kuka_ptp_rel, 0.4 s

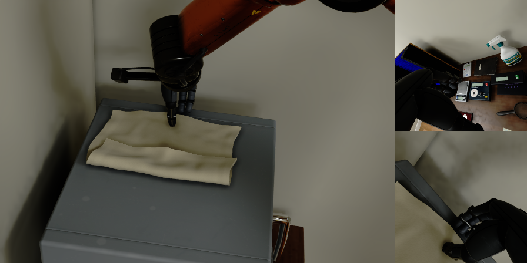R joints 50 54 -29 71 141 -36 -74, 192 -736 313, 0 1 -100, -71 -70 0, 26, tips 12 19 104, 18 58 106, 3 58 105, -10 58 102. L joints -39 38 -15 112 -80 23 96, 497 -13 496, 0 0 -100, -100 0 0, 81, tips 13 10 103, 18 -89 104, 3 -89 105, -11 -90 102. Torso joints 435. Camera 723 -61 935, -52 -60 -61, -79 61 7

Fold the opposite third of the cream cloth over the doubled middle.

R: PTP_REL {A1 0.56, A2 0.55, A3 0.30, A4 -0.86, A5 0.13, A6 -0.21, A7 -0.26}
R: GRIP(24.8)
R: SET_thumb({thumb_x 0.4, thumb_y 1.2, thumb_z 0.0})
L: PTP_REL {A1 -0.08, A2 0.07, A3 0.09, A4 -0.10, A5 0.15, A6 0.15, A7 -0.08}
